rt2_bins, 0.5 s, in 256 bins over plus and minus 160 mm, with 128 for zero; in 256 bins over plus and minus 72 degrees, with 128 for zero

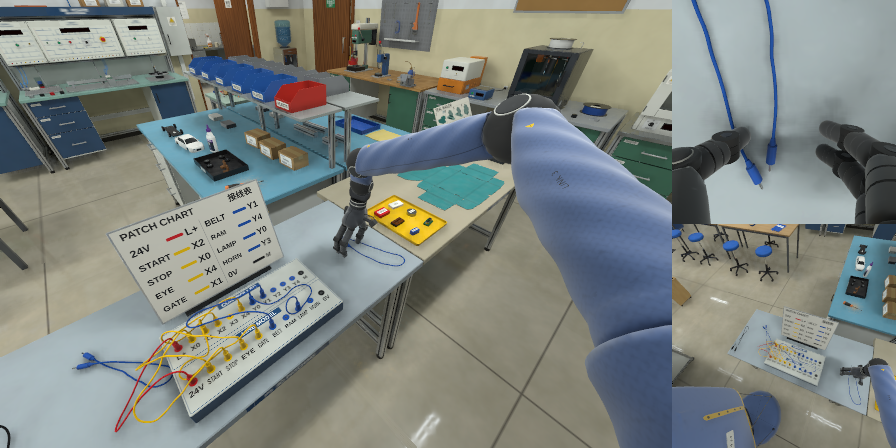R 923 -87 28, -6 12 -99, -72 68 12, 79, tips 0 -51 177, 15 50 178, -15 50 178. Base. Head -2 38. Camera 145 -7 751, 78 -3 -62, -3 -100 0

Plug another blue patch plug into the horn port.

0 144 128 128 128 128 128 120 128 127 128 128 128 128 128 128 128 128 128 128 128 128
